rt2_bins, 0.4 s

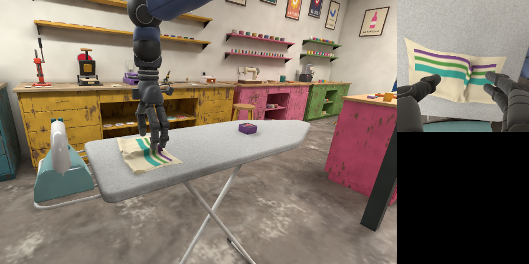R 745 -718 938, 0 -1 -100, -74 68 -1, 96, tips 0 -60 176, 15 59 178, -15 59 178. Camera 478 -129 1167, 17 -93 -31, -98 -20 5

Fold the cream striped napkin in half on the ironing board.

0 127 127 105 128 128 113 93 128 128 128 128 128 128 128 128 128
